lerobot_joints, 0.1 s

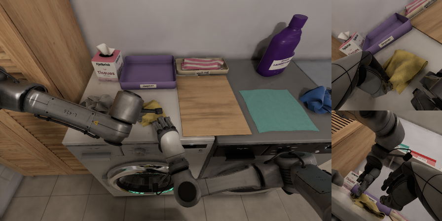R joints 36 32 -93 115 -72 -82 102, 474 28 65, 87 29 -40, 38 13 91, 12, tips 16 37 134, 25 65 135, 6 65 135, -11 65 131. L joints 72 49 -96 134 29 -90 118, 543 108 29, 4 1 -100, -98 -17 -4, 0, tips 17 -43 133, 17 -62 134, 7 -49 68, -11 -46 60. Torso joints 702. Base. Head 0 49. Camera 133 0 548, 66 0 -75, 0 -100 0
{"right_j1.pos": 36.4, "right_j2.pos": 31.5, "right_j3.pos": -92.8, "right_j4.pos": 114.8, "right_j5.pos": -71.7, "right_j6.pos": -82.3, "right_j7.pos": 102.0, "right_grip.pos": 12, "right_thumb_x.pos": 16.3, "right_thumb_y.pos": 36.6, "right_thumb_z.pos": 133.9, "right_index_x.pos": 25.0, "right_index_y.pos": 64.7, "right_index_z.pos": 135.1, "right_middle_x.pos": 6.4, "right_middle_y.pos": 64.9, "right_middle_z.pos": 135.1, "right_ring_x.pos": -11.0, "right_ring_y.pos": 65.3, "right_ring_z.pos": 131.4, "left_j1.pos": 72.5, "left_j2.pos": 49.4, "left_j3.pos": -96.2, "left_j4.pos": 133.6, "left_j5.pos": 28.7, "left_j6.pos": -90.2, "left_j7.pos": 118.4, "left_grip.pos": 0, "left_thumb_x.pos": 17.4, "left_thumb_y.pos": -42.9, "left_thumb_z.pos": 133.2, "left_index_x.pos": 17.3, "left_index_y.pos": -61.9, "left_index_z.pos": 134.4, "left_middle_x.pos": 6.8, "left_middle_y.pos": -48.5, "left_middle_z.pos": 67.7, "left_ring_x.pos": -10.7, "left_ring_y.pos": -46.5, "left_ring_z.pos": 60.0, "t1.pos": 702.1, "forward.pos": 0.0, "left.pos": 0.0, "turn_left.pos": 0.0, "pan.pos": 0.0, "tilt.pos": 48.8}

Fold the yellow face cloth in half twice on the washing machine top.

{"right_j1.pos": 36.4, "right_j2.pos": 31.5, "right_j3.pos": -92.8, "right_j4.pos": 114.8, "right_j5.pos": -71.7, "right_j6.pos": -82.3, "right_j7.pos": 102.1, "right_grip.pos": 11, "right_thumb_x.pos": 16.4, "right_thumb_y.pos": 36.5, "right_thumb_z.pos": 133.9, "right_index_x.pos": 24.5, "right_index_y.pos": 64.4, "right_index_z.pos": 134.9, "right_middle_x.pos": 6.4, "right_middle_y.pos": 65.0, "right_middle_z.pos": 135.1, "right_ring_x.pos": -11.1, "right_ring_y.pos": 66.2, "right_ring_z.pos": 131.4, "left_j1.pos": 71.5, "left_j2.pos": 48.8, "left_j3.pos": -97.0, "left_j4.pos": 133.1, "left_j5.pos": 26.6, "left_j6.pos": -90.6, "left_j7.pos": 118.9, "left_grip.pos": 0, "left_thumb_x.pos": 18.3, "left_thumb_y.pos": -53.8, "left_thumb_z.pos": 129.3, "left_index_x.pos": 19.4, "left_index_y.pos": -51.0, "left_index_z.pos": 130.4, "left_middle_x.pos": 6.7, "left_middle_y.pos": -48.7, "left_middle_z.pos": 68.4, "left_ring_x.pos": -10.7, "left_ring_y.pos": -46.5, "left_ring_z.pos": 60.4, "t1.pos": 702.2, "forward.pos": 0.1, "left.pos": -0.1, "turn_left.pos": 0.0, "pan.pos": 0.0, "tilt.pos": 48.8}
